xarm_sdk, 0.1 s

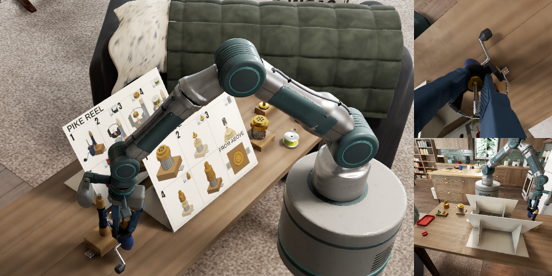R 387 517 145, 8 7 -99, 72 68 11, 24. Base. Camera -522 1134 1410, 52 -55 -66, -70 -71 3
arm.set_servo_cartesian([386.8, 517.3, 144.9, 173.7, 0.2, 133.3])
arm.set_gripper_position(226)
base.move(0.0, 0.0, 0.0)

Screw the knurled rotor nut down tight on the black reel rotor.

arm.set_servo_cartesian([387.6, 514.4, 144.3, 173.8, 0.2, 121.3])
arm.set_gripper_position(139)
